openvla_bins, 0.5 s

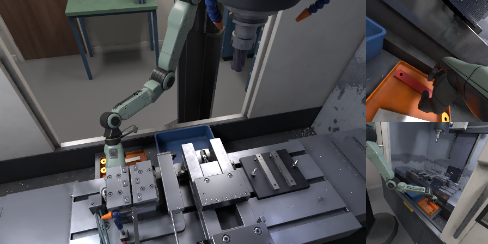R -274 238 1084, -1 69 73, 12 72 -68, 19, tips 22 30 129, 23 82 130, 8 52 90, -13 48 80. Base. Camera 1730, 2 -69 -73

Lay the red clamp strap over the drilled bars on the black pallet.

127 135 144 128 128 128 41 128 128 128 128 128 128 128 128 128 128 128 128 128 128 128
